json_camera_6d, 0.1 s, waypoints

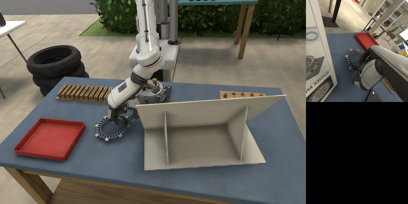R -114 85 866, 7 77 64, -96 22 -16, 1, tips 24 50 154, 26 81 158, 9 64 89, -14 61 80, -31 59 72. Base. Camera 636, -7 -77 -64
{"arm": {"position": [-0.114, 0.085, 0.866], "rotation": [0.261, 0.604, -0.753, -0.963, 0.217, -0.161], "gripper": 0.001, "thumb": [0.024, 0.050, 0.154], "index": [0.026, 0.081, 0.158], "middle": [0.009, 0.064, 0.089], "ring": [-0.014, 0.061, 0.080], "little": [-0.031, 0.059, 0.072]}, "base": [0.000, 0.000, 0.000]}

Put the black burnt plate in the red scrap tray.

{"arm": {"position": [-0.124, 0.068, 0.853], "rotation": [0.255, 0.606, -0.754, -0.965, 0.213, -0.156], "gripper": 0.000, "thumb": [0.025, 0.062, 0.150], "index": [0.028, 0.068, 0.151], "middle": [0.009, 0.064, 0.089], "ring": [-0.014, 0.061, 0.079], "little": [-0.031, 0.059, 0.073]}, "base": [0.000, 0.001, 0.000]}
